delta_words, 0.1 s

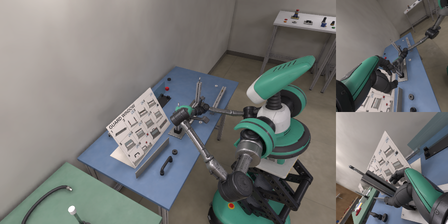R 59 915 996, -48 -3 -88, -88 0 48, 48, tips 15 15 125, 24 78 126, 6 78 126, -10 41 66, -22 40 58. L 88 719 760, 6 97 25, -19 26 -95, 21, tips 15 -29 124, 24 -64 125, 6 -65 124, -10 -40 66, -21 -39 59. Base. Camera 1791, -1 65 76, 100 1 0

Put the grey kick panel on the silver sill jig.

R right 2 away 3 open 1t500500500i500500500m500500500r500500500l501500501 L left 3 down 1 away 1 ccw 1 close 5t500494499i500502500m500503500r500500499l500500499
